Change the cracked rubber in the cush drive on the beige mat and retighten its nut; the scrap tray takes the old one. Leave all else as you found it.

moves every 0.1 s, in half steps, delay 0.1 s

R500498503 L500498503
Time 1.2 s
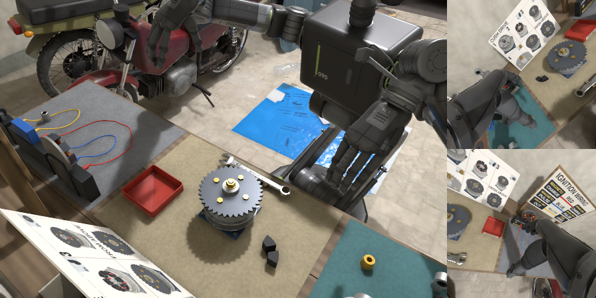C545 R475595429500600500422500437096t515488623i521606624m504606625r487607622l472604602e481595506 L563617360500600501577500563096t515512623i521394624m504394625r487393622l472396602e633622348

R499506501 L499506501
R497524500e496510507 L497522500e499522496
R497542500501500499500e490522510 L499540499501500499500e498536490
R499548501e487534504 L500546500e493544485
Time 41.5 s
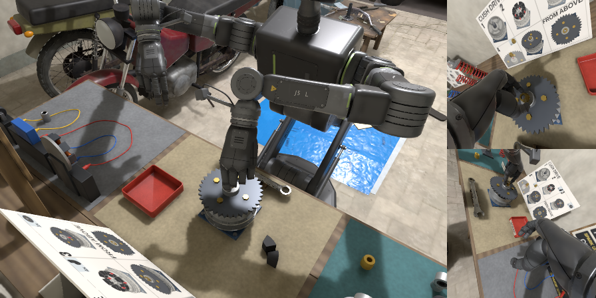C545 R459630439500600500514500401057t515511624i524583626m506583625r490540566l479539560e439613533 L505646374499600500522500598011t515472624i515435626m506457574r490460566l479461559e589597379

Lt500496500e499494503
Lt500501500
L503496501t500495499i501507498m500500499r500500499l500500499
L502488499t501489497i502512496m500500497r500500497l500500498
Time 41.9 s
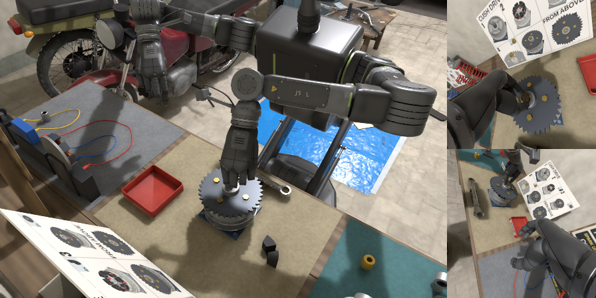C545 R459630439500600500514500401057t515511624i524583626m506583625r490540566l479539560e439612533 L505646374499600500522500598008t515471625i515439626m506457574r490460566l479461559e589596379

L502476499t501485496i502514495l500500497
L511462498m500500497r500500497
L527458495t501484495i502514495m500500497r500500497l501500497
L560474483m500500497r500500497
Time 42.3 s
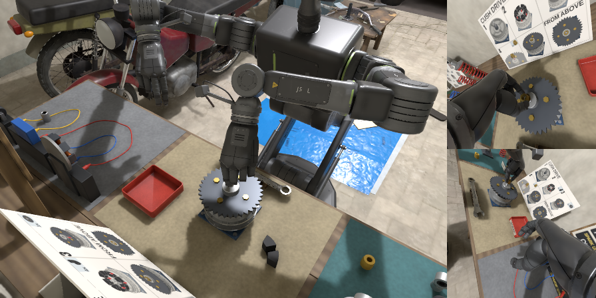C545 R459630439500600500514500401057t515511624i524583626m506583625r490540566l479539560e439612533 L506641373499600500522500598006t515469624i516441625m506456571r490460562l479461556e591594379

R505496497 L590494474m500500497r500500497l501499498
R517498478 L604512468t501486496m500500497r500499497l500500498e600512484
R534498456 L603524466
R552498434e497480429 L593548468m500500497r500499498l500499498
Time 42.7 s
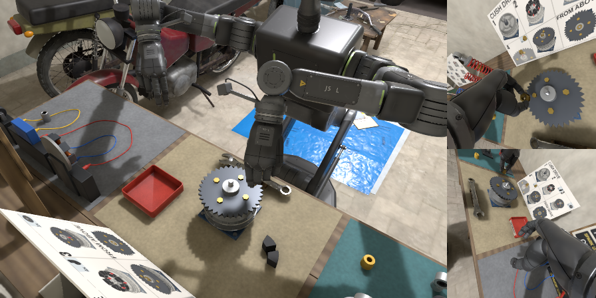C545 R460630437500600500514500401057t515511624i524583626m506583625r490540566l479539560e439612528 L522641368499600500522500598006t515469624i516440625m506456567r490460559l479460553e609596376

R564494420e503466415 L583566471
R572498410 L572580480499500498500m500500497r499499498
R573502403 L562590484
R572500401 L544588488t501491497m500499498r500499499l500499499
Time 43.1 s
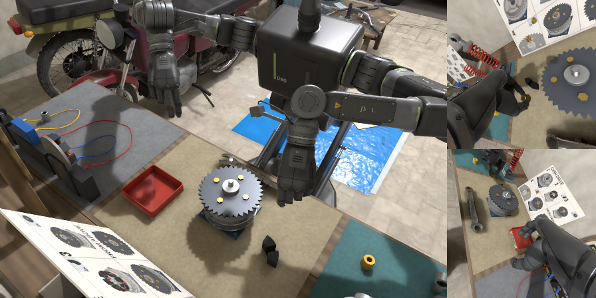C545 R472630421500600500514500401057t515511624i524583626m506583625r490540566l479539560e440606510 L537654363500600500522500598000t516461622i517450623m506456564r490459557l479459552e624605375

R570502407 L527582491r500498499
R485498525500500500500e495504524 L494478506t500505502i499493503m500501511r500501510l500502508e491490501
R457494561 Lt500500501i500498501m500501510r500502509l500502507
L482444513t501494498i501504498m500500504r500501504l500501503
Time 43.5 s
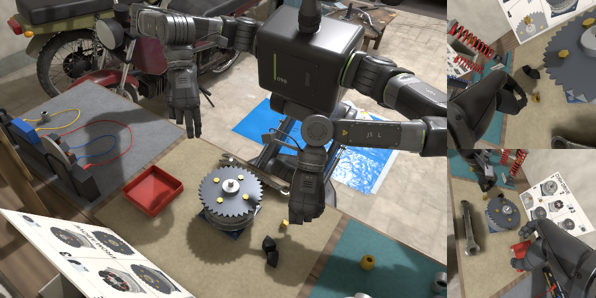C545 R477630413500600502514502401057t515511624i524583626m506583625r490540566l479539560e440605508 L541661361499600500522500598000t515462623i517446624m506457569r490459561l479460556e625606375

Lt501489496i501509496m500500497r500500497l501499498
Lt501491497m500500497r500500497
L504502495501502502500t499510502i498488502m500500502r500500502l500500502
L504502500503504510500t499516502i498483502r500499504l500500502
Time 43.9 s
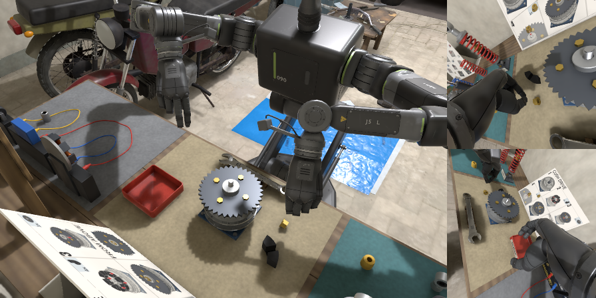C545 R475630416500600501515501401057t515511624i524583626m506583625r490540566l479539560e440606507 L539658362500600500522500598000t516459622i517448623m506457569r490460561l479460555e625606375

L505506501506508518500t499519502i498481502
L505514501510512524500t500512501m500500502r500500502l500500502
L507518500512514528500m500500502
L508520498513516530500m500500502r500501501
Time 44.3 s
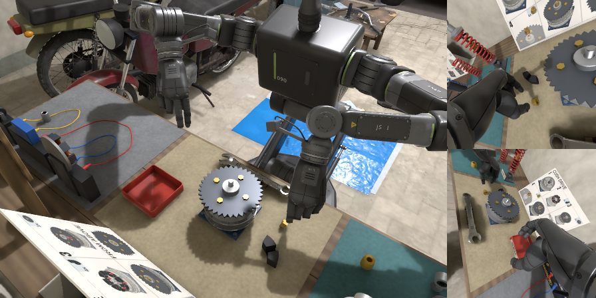C545 R475630416500600500514500401057t515511624i524583626m506583625r490540566l479539560e440606508 L540660362488599505528498596020t515478624i515428625m506456572r490459566l479460558e634611376

L507520496512516532500l500501501
L505520497513516534500
L503522498512516532500
L503522498512516532500
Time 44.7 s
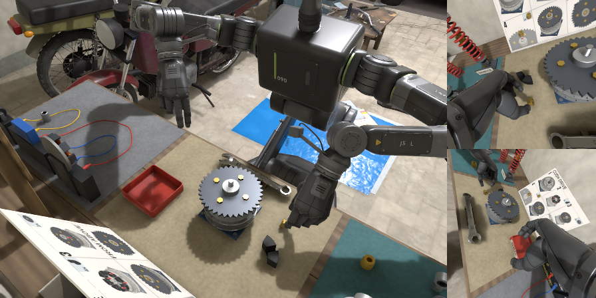C545 R475630416500600501514500401057t515511624i524583626m506583625r490540566l479539560e440606508 L540664362469594516539497592022t515479625i515428625m507457574r490460566l479461560e646618380

L503522498512516532500
L503520498510514529500
L504518500510512524500
L503512501507510519500
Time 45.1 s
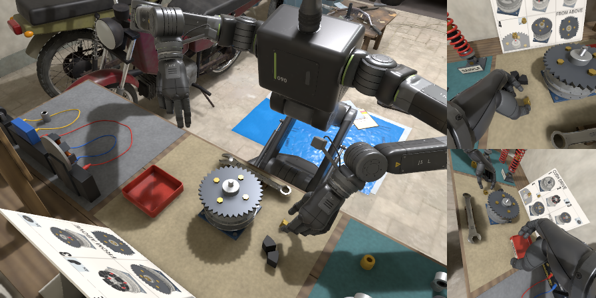C545 R475630416500600501514501401057t515511624i524583626m506583625r490540566l479539560e440606508 L540669362453584527548499587022t515479625i515428625m507457574r490460566l479461560e653623384

L503508501505506513500
hold
hold
hold
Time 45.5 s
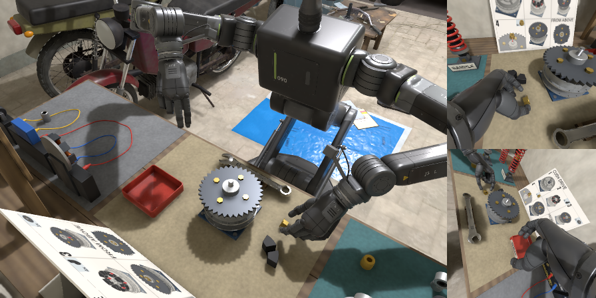C545 R475630416500600501514501401057t515511624i524583626m506583625r490540566l479539560e440606508 L540670362448580532552500586022t515479625i515428625m507457574r490460566l479461560e655624385

hold
hold
L498498504
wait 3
L500506504
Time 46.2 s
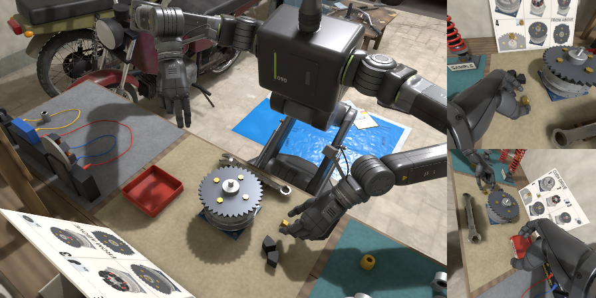C545 R475630416500600501514501401057t515511624i524583626m506583625r490540566l479539560e440606508 L540670362448580532552500586022t515479625i515428625m507457574r490460566l479461560e655624385

L500516504
L500522507501500502500
L500520507
L501512506
